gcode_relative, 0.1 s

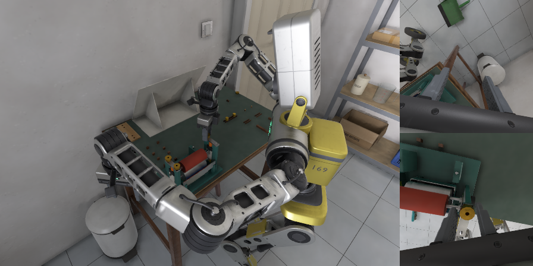R 348 -12 181, 0 0 -100, -8 -100 0, 32. L 480 372 220, 1 0 -100, 98 20 1, 60. Base. Camera 158 684 805, 23 -72 -65, -95 -32 2

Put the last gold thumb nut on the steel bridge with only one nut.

T1 G91 G1 X-0.2 Y-4.4 Z11.0 A-0.1 B0.0 C0.4 S32.2
